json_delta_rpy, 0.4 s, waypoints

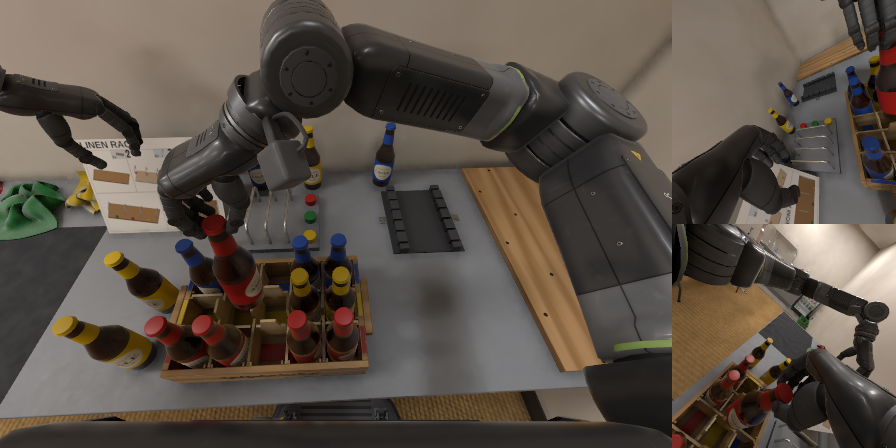R 273 154 1163, -1 13 -99, -15 98 13, 19, tips 14 31 124, 21 66 125, 4 64 126, -13 59 121, -28 61 110. L 443 381 1144, 5 -7 -100, -57 82 -9, 40, tips 15 -19 125, 21 -74 125, 4 -74 126, -13 -75 122, -28 -76 110. Base. Head 0 52. Camera 73 4 1428, 61 0 -79, 0 -100 0

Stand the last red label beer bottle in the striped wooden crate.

{"right": {"position": {"x": -72.1, "y": -24.6, "z": -9.9}, "rotation": {"roll": 1.3, "pitch": -2.0, "yaw": 13.0}, "grip": 0.04, "thumb": {"thumb_x": -0.2, "thumb_y": 14.8, "thumb_z": -4.9}, "index": {"index_x": -0.5, "index_y": -6.6, "index_z": -2.0}, "middle": {"middle_x": 0.5, "middle_y": -7.9, "middle_z": -3.3}, "ring": {"ring_x": 0.0, "ring_y": -0.1, "ring_z": 0.0}, "little": {"little_x": 0.1, "little_y": 0.0, "little_z": 0.0}}, "left": {"position": {"x": -0.4, "y": -0.3, "z": 0.7}, "thumb": {"thumb_x": 0.3, "thumb_y": -0.4, "thumb_z": 0.0}, "middle": {"middle_x": 0.0, "middle_y": 0.1, "middle_z": 0.0}, "ring": {"ring_x": 0.0, "ring_y": -0.1, "ring_z": 0.0}, "little": {"little_x": 0.1, "little_y": 0.6, "little_z": 0.0}}, "base": {"forward": 0.0, "left": 0.1, "turn_left": 0.0}, "head": {"pan": -0.1, "tilt": 0.0}}
